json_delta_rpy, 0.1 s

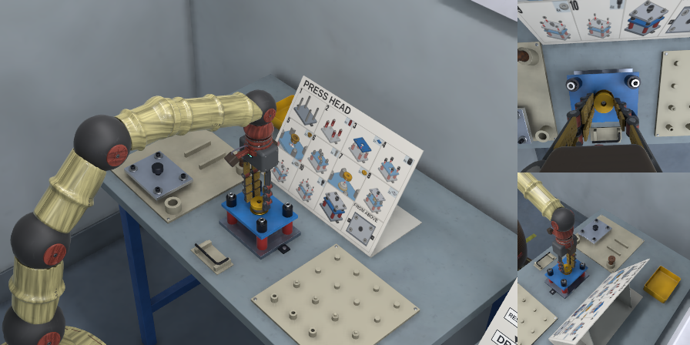R 652 -117 102, 0 0 -100, -21 -98 0, 41. Base. Camera -514 -1050 1470, 59 47 -65, 62 -79 -1

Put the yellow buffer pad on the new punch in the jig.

{"arm": {"position": {"x": 0.3, "y": -0.2, "z": -0.3}, "grip": 0.44}}
